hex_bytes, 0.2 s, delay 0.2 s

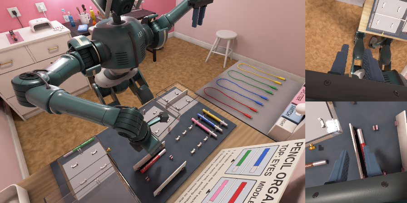R -14 508 290, 26 94 22, 66 -1 -75, 28. L 192 244 742, 0 100 0, -76 0 -65, 28. Base. Camera 599, -2 70 71, 100 3 0

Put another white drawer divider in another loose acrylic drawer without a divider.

7BB8058C0800800800BF1800800800800800800BDA800800800
